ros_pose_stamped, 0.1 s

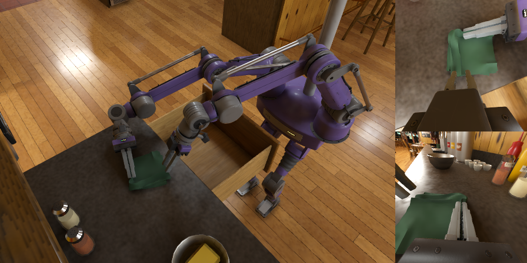R 758 -124 277, 36 87 -34, 92 -38 0, 3. L 646 -60 304, 45 -13 -88, -29 -96 0, 21. Camera 919 422 1149, -42 -49 -77, -77 64 1
right_pose: {position: {x: 0.7577, y: -0.1243, z: 0.2773}, orientation: {x: -0.681, y: -0.456, z: -0.476, w: 0.320}}
right_gripper: {position: 0.0032}
left_pose: {position: {x: 0.6463, y: -0.0604, z: 0.3044}, orientation: {x: 0.960, y: -0.141, z: 0.237, w: 0.035}}
left_gripper: {position: 0.0212}

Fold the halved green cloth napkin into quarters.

right_pose: {position: {x: 0.7573, y: -0.1240, z: 0.2775}, orientation: {x: -0.681, y: -0.456, z: -0.476, w: 0.320}}
right_gripper: {position: 0.0054}
left_pose: {position: {x: 0.6498, y: -0.0611, z: 0.3033}, orientation: {x: 0.960, y: -0.141, z: 0.240, w: 0.035}}
